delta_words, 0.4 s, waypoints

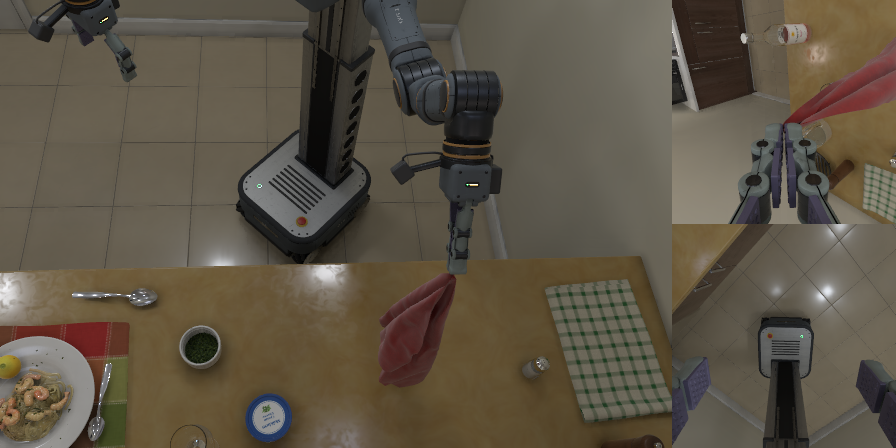R -342 794 717, 0 100 0, -75 0 66, 106. L 233 717 315, 4 69 -72, 1 72 70, 1. Camera 1295, 7 89 45, 100 -8 0

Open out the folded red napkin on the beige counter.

R right 0 open 1 L right 0 open 1
